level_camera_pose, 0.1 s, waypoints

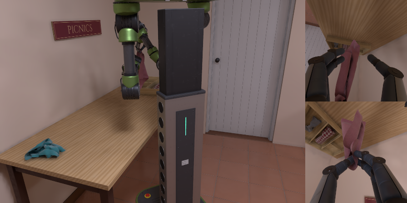R -114 245 1911, -27 86 43, -77 7 -63, 0, tips 0 -8 144, 12 3 146, -12 2 148. L -180 421 1753, 10 68 72, -99 1 13, 54, tips 0 36 145, 12 -35 147, -12 -35 147. Base. Camera 726, -1 34 94, 100 3 0
R471561728473586543423507437000t500500500i500500500m500500500 L455605688510568572401501513054t500500500i500500500m500500500 B500500500

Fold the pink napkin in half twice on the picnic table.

R471561728474587542423508436000t500517491i500485492m500482490 L455605688510569572401500514055t500499500m500501500 B500501500
